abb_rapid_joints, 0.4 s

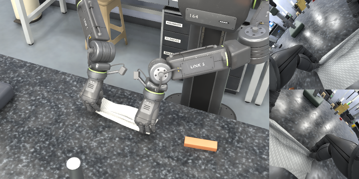R joints 105 47 -121 92 73 -52 60, 596 -259 23, -14 2 -99, 98 -11 -14, 0, tips 12 33 105, 18 41 105, 5 42 105, -11 38 102, -23 39 92. L joints 90 -1 -102 60 70 -64 63, 615 -83 24, -13 2 -99, -98 11 13, 0, tips 13 -32 105, 18 -43 106, 4 -41 106, -11 -38 103, -23 -40 92. Torso joints 657. Camera 1239 143 836, -66 -27 -70, -38 93 0
T_ROB_R: MoveAbsJ [105.0,47.3,-121.4,92.4,73.1,-52.2,60.4], vmax, fine, tool0;
T_ROB_R: g_MoveTo 0.0;
T_ROB_R: Set_thumb [11.7,32.7,104.6];
T_ROB_R: Set_index [18.3,41.1,105.2];
T_ROB_R: Set_middle [4.9,41.7,105.4];
T_ROB_R: Set_ring [-10.6,38.1,101.8];
T_ROB_R: Set_little [-22.8,39.3,92.1];
T_ROB_L: MoveAbsJ [90.4,-1.3,-102.0,60.4,69.8,-64.4,63.1], vmax, fine, tool0;
T_ROB_L: g_MoveTo 0.0;
T_ROB_L: Set_thumb [12.7,-31.6,105.0];
T_ROB_L: Set_index [17.6,-42.5,105.6];
T_ROB_L: Set_middle [4.2,-41.2,105.6];
T_ROB_L: Set_ring [-10.5,-38.1,102.5];
T_ROB_L: Set_little [-22.9,-39.9,92.2];
Set_torso [656.6];

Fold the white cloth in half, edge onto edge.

T_ROB_R: MoveAbsJ [104.6,46.6,-121.1,91.1,73.6,-52.0,59.7], vmax, fine, tool0;
T_ROB_R: g_MoveTo 0.5;
T_ROB_R: Set_thumb [15.8,57.8,92.8];
T_ROB_R: Set_index [15.8,26.1,97.8];
T_ROB_R: Set_middle [4.4,34.2,101.3];
T_ROB_R: Set_ring [-10.5,38.7,102.6];
T_ROB_R: Set_little [-22.7,39.3,92.1];
T_ROB_L: MoveAbsJ [88.7,-3.0,-99.5,55.1,68.9,-64.6,59.1], vmax, fine, tool0;
T_ROB_L: Set_thumb [15.5,-57.4,93.1];
T_ROB_L: Set_index [16.1,-26.9,98.5];
T_ROB_L: Set_middle [4.2,-33.8,101.3];
T_ROB_L: Set_little [-22.8,-39.9,92.2];
